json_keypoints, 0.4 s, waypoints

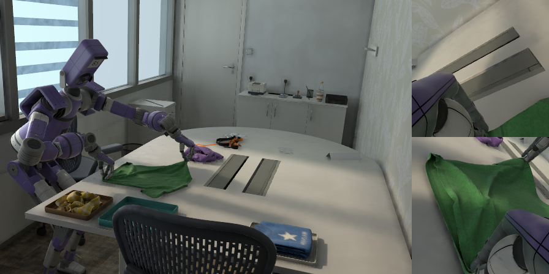R 357 -104 23, -5 -4 -100, 74 67 -7, 0, tips 12 40 125, 19 48 125, 5 50 126, -13 47 122. L 698 168 87, 5 2 -100, -96 -26 -6, 0, tips 13 -38 125, 17 -52 126, 4 -49 126, -13 -47 122. Base. Camera 1395 -1851 782, -27 93 -26, 95 30 6
{"right": {"points": [363.4, -98.8, 142.9, 349.7, -110.8, 23.9, 364.6, -97.5, 22.5], "thumb": [12.3, 39.9, 125.4], "index": [18.8, 48.2, 124.8], "middle": [5.0, 50.2, 126.5], "ring": [-12.8, 46.9, 122.1]}, "left": {"points": [691.8, 166.4, 206.4, 688.7, 165.7, 86.0, 708.0, 171.0, 87.1], "thumb": [12.8, -37.9, 124.7], "index": [16.8, -52.1, 125.8], "middle": [3.6, -49.0, 126.0], "ring": [-12.8, -46.6, 122.0]}, "base": [0.0, 0.0, 0.000]}

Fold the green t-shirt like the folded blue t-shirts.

{"right": {"points": [363.4, -98.7, 142.9, 349.6, -110.8, 23.8, 364.7, -97.3, 22.4], "thumb": [17.3, 67.8, 113.8], "index": [19.2, 35.0, 119.2], "middle": [4.8, 41.7, 122.1]}, "left": {"points": [692.6, 160.9, 212.4, 689.4, 160.1, 92.0, 708.6, 165.4, 93.1], "thumb": [17.9, -63.2, 114.1], "index": [19.6, -35.4, 119.0], "middle": [4.7, -40.9, 121.7], "ring": [-12.7, -46.6, 122.0]}, "base": [-0.1, 0.0, 0.000]}
